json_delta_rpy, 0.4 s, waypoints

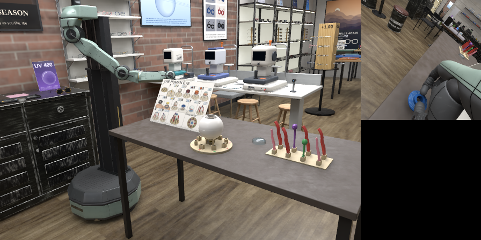R -290 658 835, 0 0 -100, 9 100 0, 8, tips 23 36 129, 24 73 131, 8 53 79, -14 50 71. Base. Camera 1306 1632 1314, -80 -52 -29, -53 84 -4

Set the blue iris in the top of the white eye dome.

{"arm": {"position": {"x": 0.5, "y": 0.0, "z": 9.5}, "rotation": {"roll": -0.2, "pitch": -0.2, "yaw": 0.0}, "grip": 0.00, "thumb": {"thumb_x": 0.1, "thumb_y": 4.9, "thumb_z": -2.1}, "index": {"index_x": 0.6, "index_y": -4.2, "index_z": -1.8}, "middle": {"middle_x": 0.0, "middle_y": 1.0, "middle_z": -3.4}, "ring": {"ring_x": 0.0, "ring_y": 0.7, "ring_z": -2.0}}}
